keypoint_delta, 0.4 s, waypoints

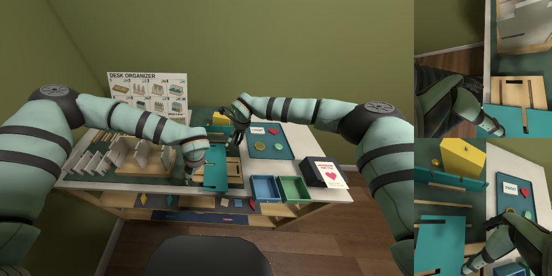R 108 483 387, -39 84 -38, 61 55 57, 80, tips 12 -7 104, 18 86 105, 3 85 106. L -35 482 253, 40 84 37, 62 -54 57, 80, tips 12 7 104, 18 -86 105, 4 -85 105. Base. Camera 1386, 0 75 66, 100 0 0

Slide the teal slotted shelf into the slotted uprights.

R441502539573501450514500490t500500500i500500500m500500500 L554502460423501549486497515t500500501i500500500m500499500 B500500500
